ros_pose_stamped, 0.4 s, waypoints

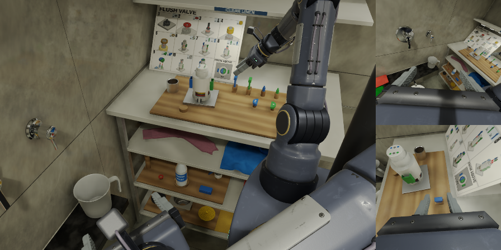R 323 -586 115, 66 2 -75, 3 -100 0, 42. L 309 284 295, 68 -59 -44, -59 -79 17, 110. Base. Camera 116 498 707, 29 -72 -63, -93 -36 -1
right_pose: {position: {x: 0.3229, y: -0.5863, z: 0.1151}, orientation: {x: -0.936, y: -0.013, z: -0.352, w: 0.004}}
right_gripper: {position: 0.0423}
left_pose: {position: {x: 0.3092, y: 0.2844, z: 0.2946}, orientation: {x: 0.818, y: -0.223, z: 0.477, w: 0.231}}
left_gripper: {position: 0.1100}
base: {forward: 0.0000, left: 0.0000, turn_left: 0.000}

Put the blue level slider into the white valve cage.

right_pose: {position: {x: 0.3319, y: -0.5856, z: 0.0888}, orientation: {x: -0.937, y: -0.017, z: -0.348, w: 0.007}}
